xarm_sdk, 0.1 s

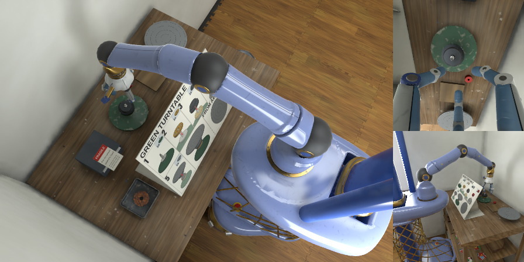R 656 62 118, 0 0 -100, 91 -42 0, 58, tips 0 -37 147, 32 19 147, -33 19 147. Base. Camera 228 406 1231, 12 -29 -95, -88 -48 4
arm.set_servo_cartesian([656.3, 62.3, 118.3, 179.8, 0.1, 65.3])
arm.set_gripper_position(349)
arm.move_thumb(0.0, -36.7, 146.5)
arm.move_index(32.1, 18.8, 146.5)
arm.move_middle(-32.6, 19.0, 146.8)
base.move(0.0, 0.0, 0.0)

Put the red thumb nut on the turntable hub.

arm.set_servo_cartesian([678.5, 28.1, 92.8, 179.8, 0.1, 76.8])
arm.set_gripper_position(254)
arm.move_thumb(0.0, -26.4, 143.5)
arm.move_index(18.7, 10.8, 142.0)
arm.move_middle(-19.2, 11.0, 142.3)
